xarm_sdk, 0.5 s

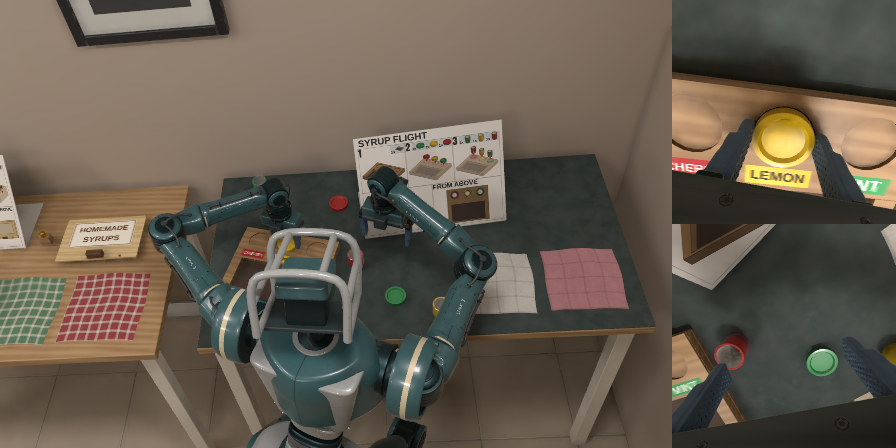R 455 -2 148, 0 0 -100, 0 -100 0, 110. L 425 297 46, 0 0 -100, 1 -100 0, 57. Base. Camera -608 -437 1547, 57 31 -76, 38 -92 -10
right.set_servo_cartesian([455.1, -2.4, 147.5, 180.0, 0.0, 0.0])
right.set_gripper_position(850)
left.set_servo_cartesian([425.4, 297.1, 45.5, 179.9, 0.0, 0.5])
left.set_gripper_position(443)
base.move(0.0, 0.0, 0.0)

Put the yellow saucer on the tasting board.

left.set_servo_cartesian([425.8, 298.2, 38.4, 179.9, 0.0, 0.4])
left.set_gripper_position(559)
base.move(-0.1, 0.0, 0.0)
